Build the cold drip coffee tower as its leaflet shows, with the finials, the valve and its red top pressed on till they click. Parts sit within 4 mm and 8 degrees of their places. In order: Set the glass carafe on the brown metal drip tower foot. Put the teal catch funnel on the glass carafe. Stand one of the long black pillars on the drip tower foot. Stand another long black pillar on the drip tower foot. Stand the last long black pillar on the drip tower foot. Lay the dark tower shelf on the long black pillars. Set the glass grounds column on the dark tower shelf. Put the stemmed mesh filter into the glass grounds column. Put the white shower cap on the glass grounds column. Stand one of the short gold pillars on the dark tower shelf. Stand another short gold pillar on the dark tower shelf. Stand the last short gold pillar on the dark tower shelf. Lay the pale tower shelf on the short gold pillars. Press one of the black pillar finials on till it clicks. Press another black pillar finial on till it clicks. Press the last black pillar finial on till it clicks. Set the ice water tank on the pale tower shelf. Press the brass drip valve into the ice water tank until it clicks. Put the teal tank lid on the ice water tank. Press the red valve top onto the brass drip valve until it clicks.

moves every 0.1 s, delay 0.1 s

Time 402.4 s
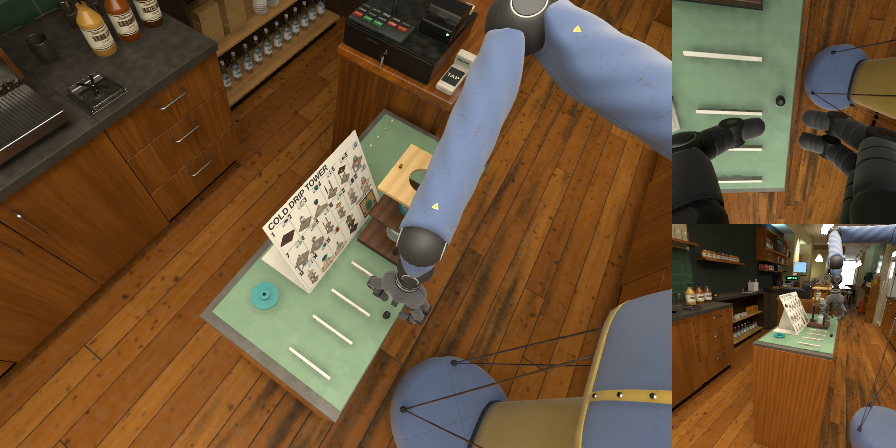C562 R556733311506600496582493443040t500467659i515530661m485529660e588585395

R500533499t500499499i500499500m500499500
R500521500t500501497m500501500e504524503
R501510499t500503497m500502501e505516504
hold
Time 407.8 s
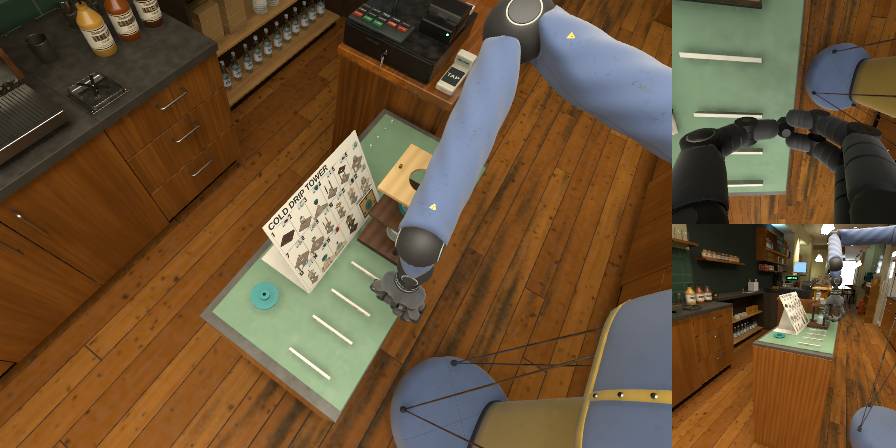C562 R557730312505600496581493442007t500482658i515512659m485513660e589588397

R500448500e510462504
R502449504e514460506
R504449508
R506451515
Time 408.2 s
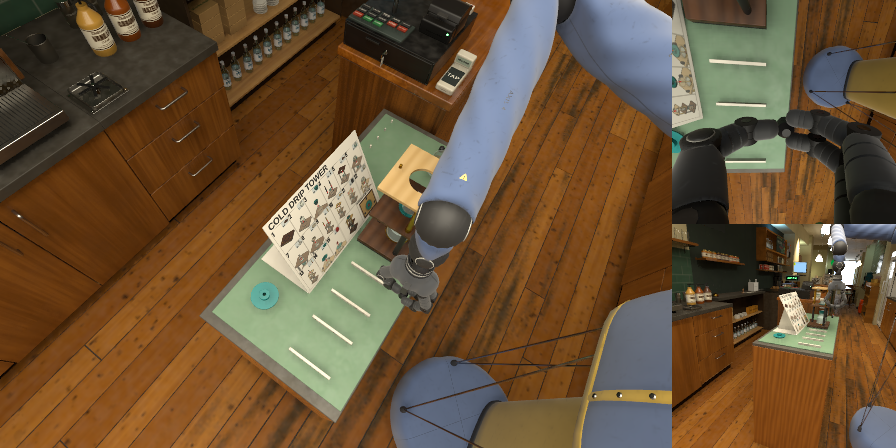C562 R557707313505600496581493442007t500482658i515512659m485513660e594570399

R509455522t500511494m500489493
R511462529e536470518
R513467535500500498500e540474520
R515471538
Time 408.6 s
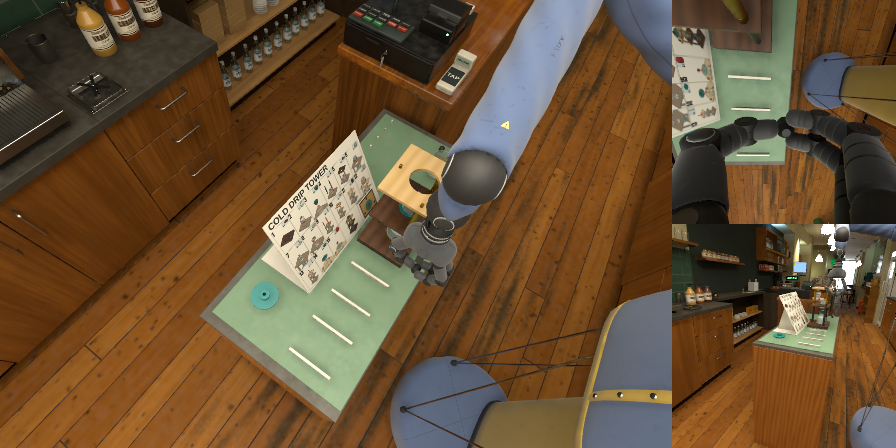C562 R562689325505600495581493442007t500482658i515511659m485513660e608555406

R515474541
R516476542
R516476541e548485518
R516476541
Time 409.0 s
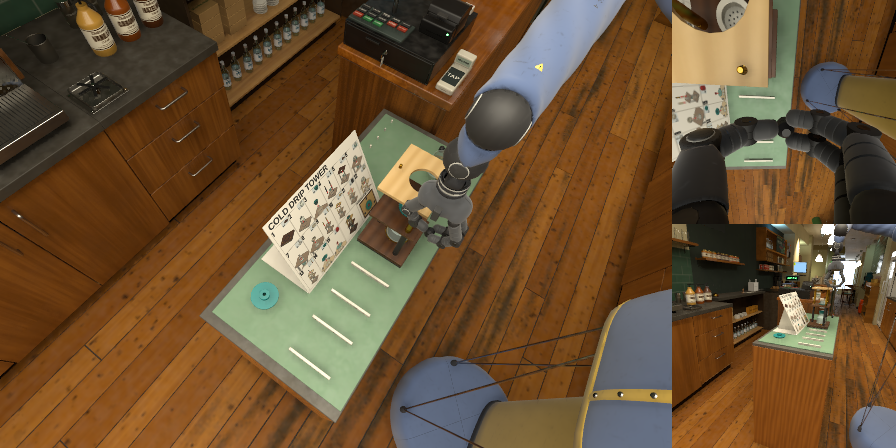C562 R569678343506600495581492442007t500482658i515511659m485513660e630548416

R515475540501500498500
R516476540
R515476541e545492511
R516476542500500499500e546492509
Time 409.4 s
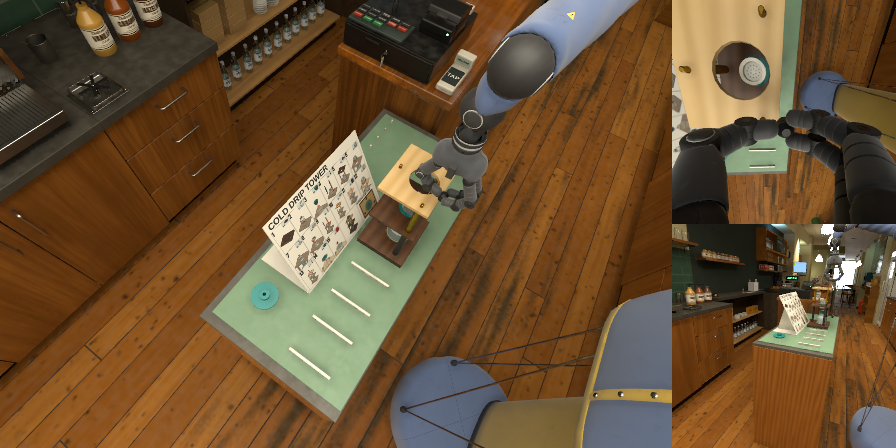C562 R577667362507600495581491442007t500482658i515511659m485513660e651543422

R516477542e542495507
R516486543e537500506
R515497541501500499500e530506506
R511515530
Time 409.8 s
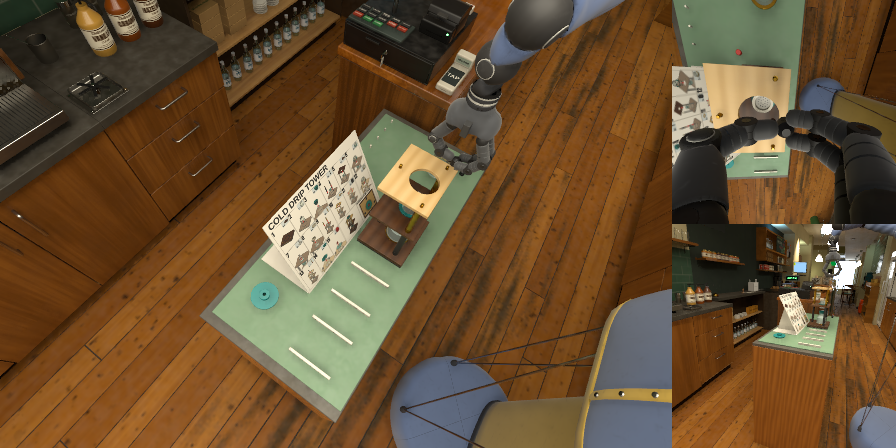C562 R584660382508599494581490443007t500482658i515511659m485513660e671540425

R506529516
R502529506
R500521500
R501509498
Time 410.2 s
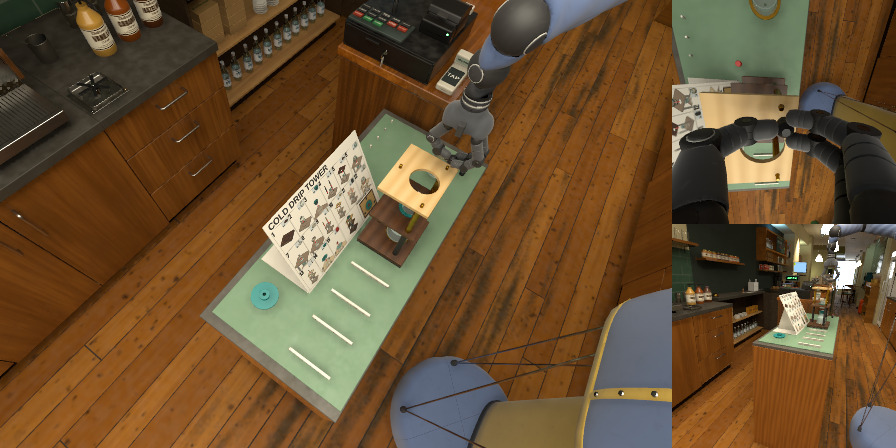C562 R587671389509599494581489443007t500482658i515511659m485513660e675547428

hold
hold
hold
hold
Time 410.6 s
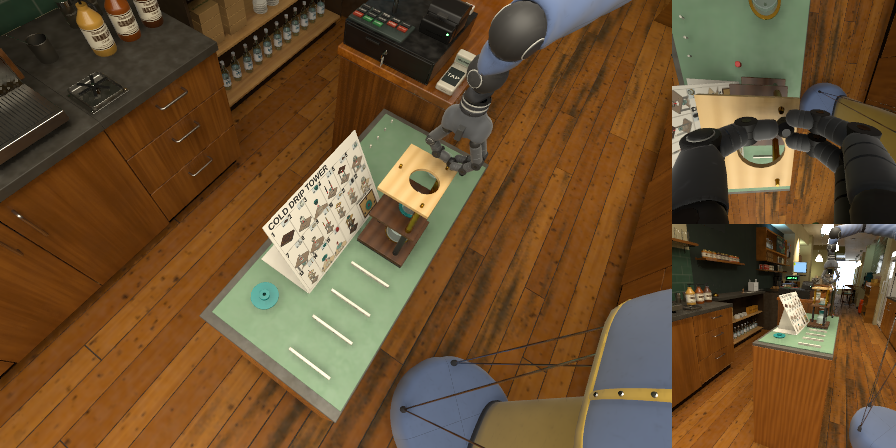C562 R587673389509599494581490442007t500482658i515511659m485513660e674549429

R499499498
R499499497
R499499497
hold
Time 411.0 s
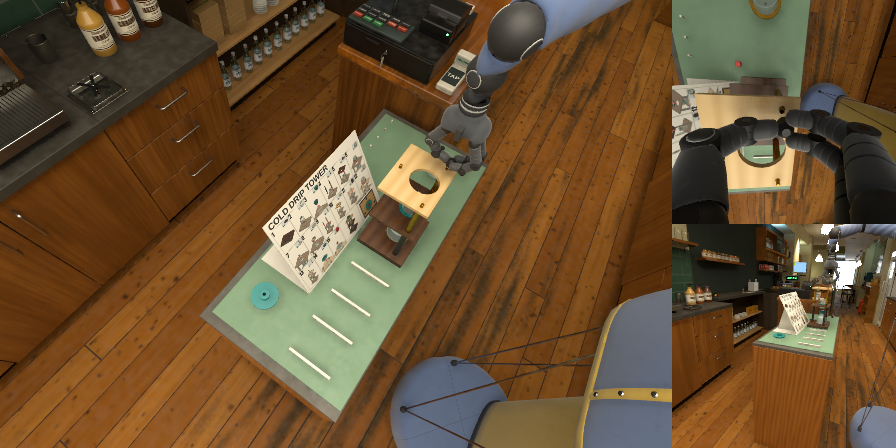C562 R587673389509599494581490442007t500482658i515511659m485513660e674549429

R500498498
hold
hold
R503502502i500492497m500488493
R505505506
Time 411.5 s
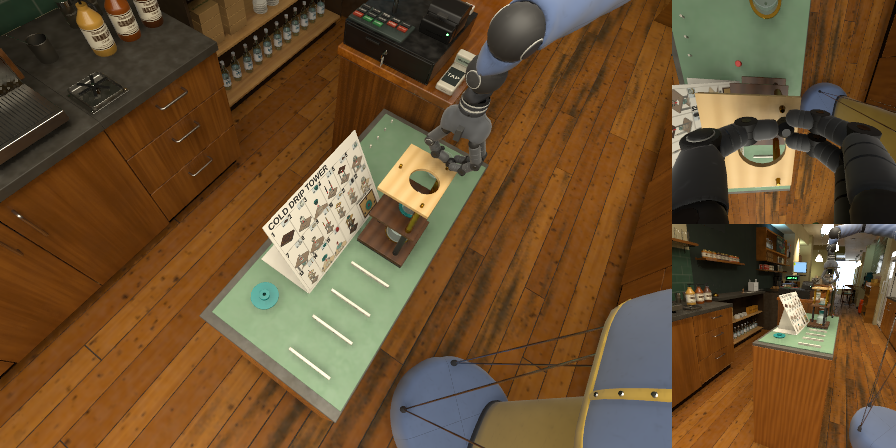C562 R587673389509599494581490442007t500482658i515511659m485513660e674549428

R504506505
R503505502
hold
R500500498
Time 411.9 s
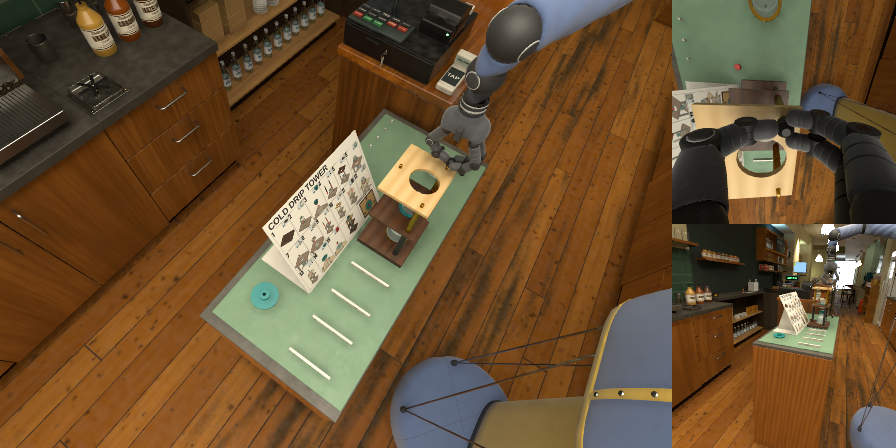C562 R588676391509599494581490442007t500482658i515511660m485513660e675551429

R500499498
hold
hold
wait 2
R501498499
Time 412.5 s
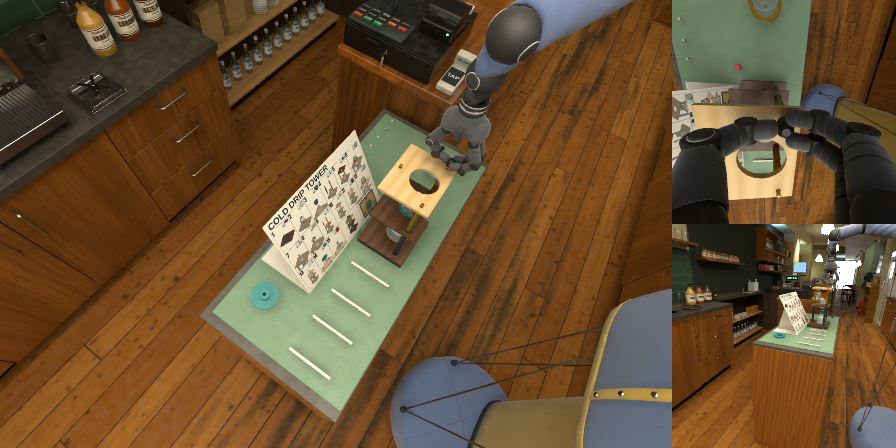C562 R588676391509599494581490442007t500482658i515511660m485513660e676551429

hold
R501498498
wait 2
R500499498
R500500498
Re499499499
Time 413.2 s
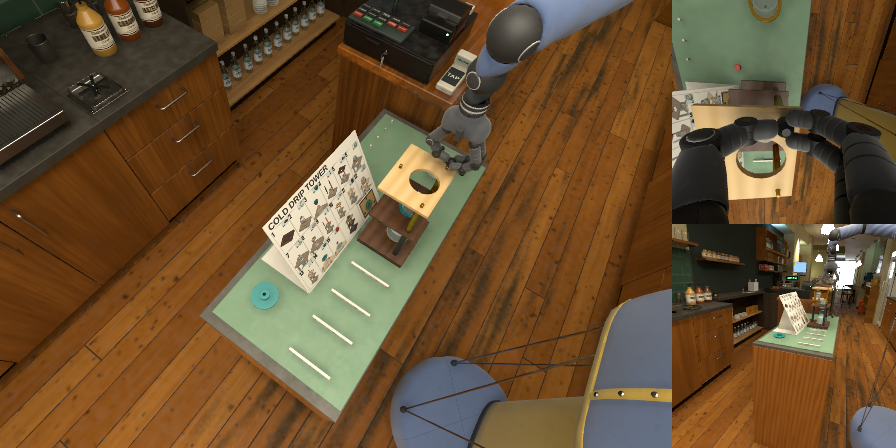C562 R589676392509599494581490442007t500482658i515511660m485513660e676551429

hold
hold
hold
R500498498
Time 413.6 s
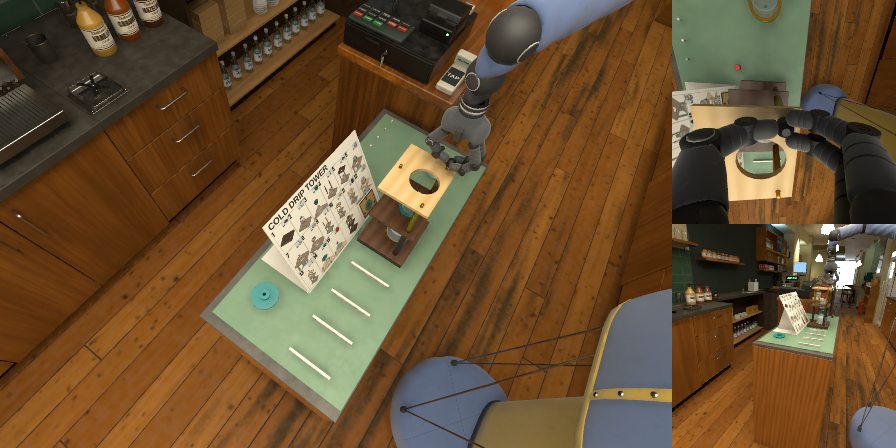C562 R589676391509599494581490442007t500482658i515511660m485513660e675550429

hold
R500498498
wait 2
R500500498t500511495m500487492
R499503498
R500504498
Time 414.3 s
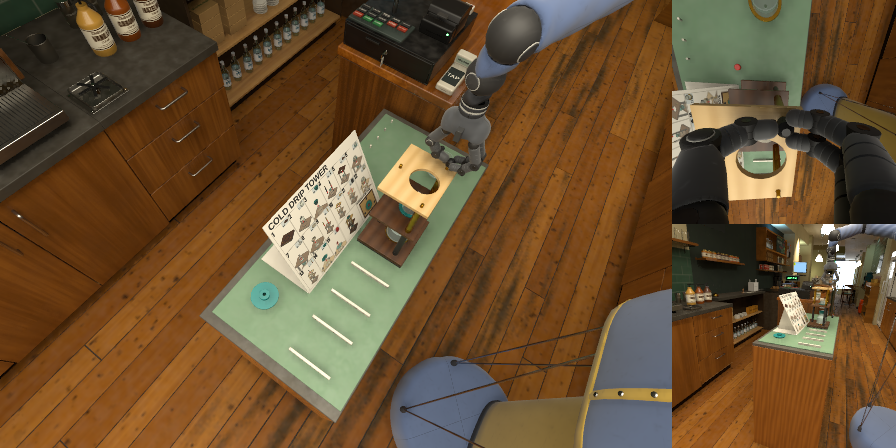C562 R588677391509599494581490442007t500482658i515511660m485513660e675550429

R500503498
R500501498
hold
hold
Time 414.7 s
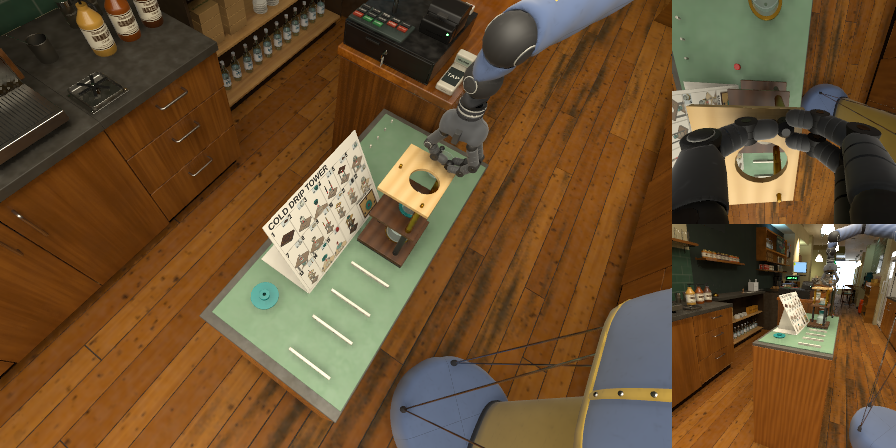C562 R588678391509599494581490442007t500482658i515511660m485513660e674551429

R501501498
R502504498
R501506498
R500505499
hold
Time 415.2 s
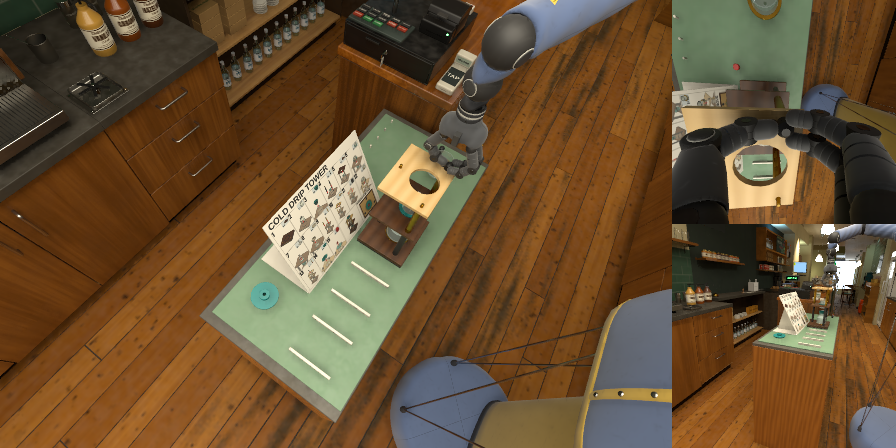C562 R588680391509599494581490442007t500482658i515511660m485513660e674552430

R501503498
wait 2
R501501499
R501499498
R501498498
R501496498
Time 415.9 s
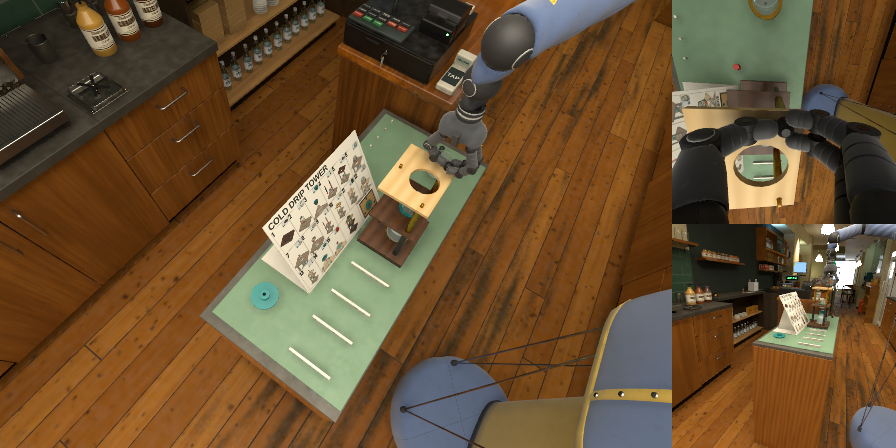C562 R588680391509599495581490442007t500482658i515511659m485513660e674552430

hold
hold
hold
R501499498
R501500498t500509496i500495498m500490494
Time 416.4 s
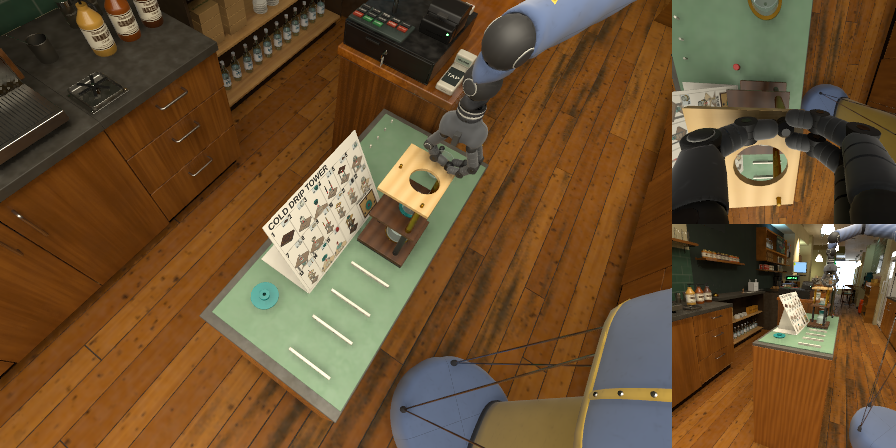C562 R588680391509599495581490442007t500482659i515511660m485513660e674552430

R500499498t500503498i500498499m500497498
R500498498t500499500i500501500m500501500
Rt500498500i500502500m500502500
Rt500497500i500503500m500503500
Rt500496500i500504500m500504500
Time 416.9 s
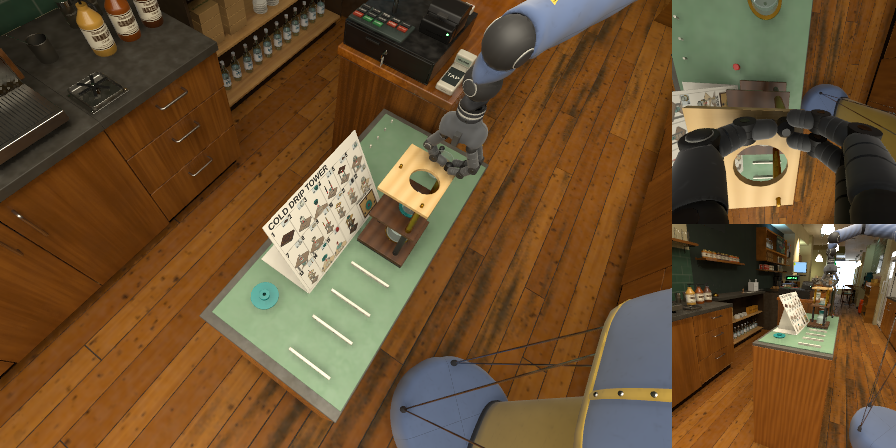C562 R589680391509599495581490442011t500480659i515513660m485514660e674552430

Rt500488501i500515500m500513500
Rt500490501i500515500m500513500
Rt500496500i500510500m500508500
Ri500503500
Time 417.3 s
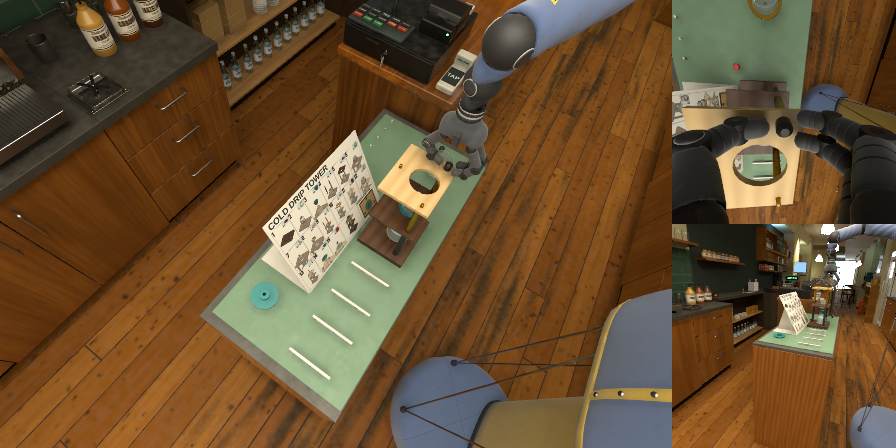C562 R589680391509599494581490442033t500470660i515526660m485526660e674552430

R500496499t500502499
R501487499
R503481500500501500500
R509485506500505499500e514495500
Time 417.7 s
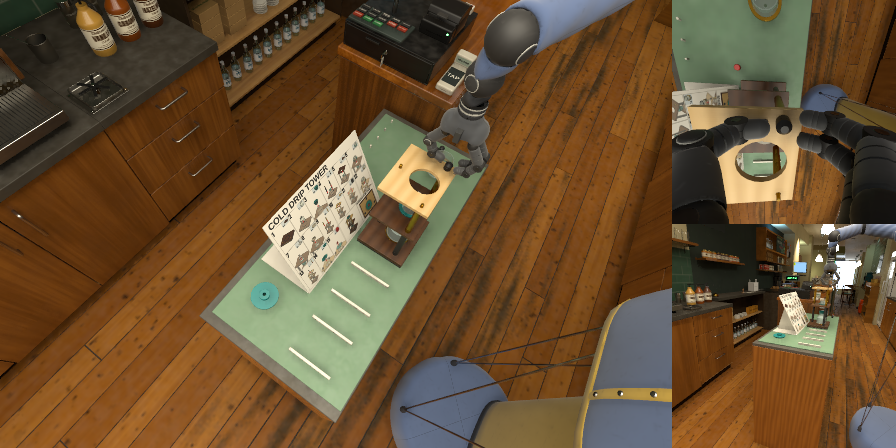C562 R589676392508599494581490442033t500472658i515527660m485527660e675552430

R515496514501510499500
R520513522501514499500
R525528526501516499500
R526534527501517499500e528526507
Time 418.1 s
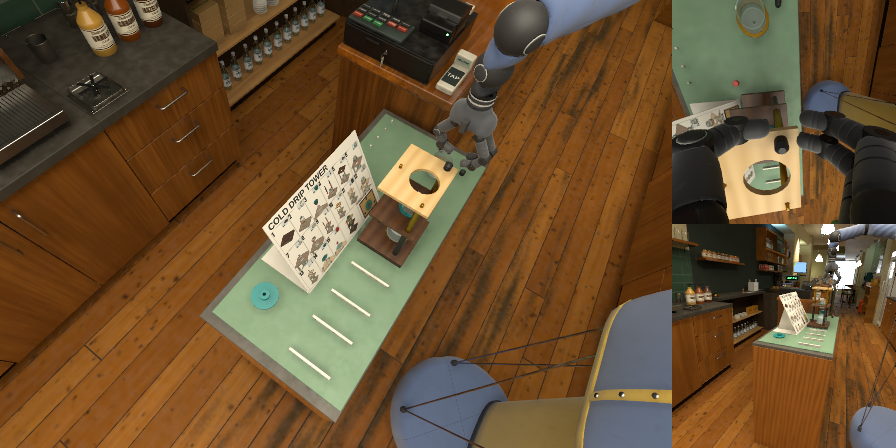C562 R596679399509599494570489429032t500472658i515527660m485527660e684553430

R525533525501516499500e525522505
R524532525502516499500e524521504
R525532525502517499500t500499500i500501500m500501500
R526532525502517499500
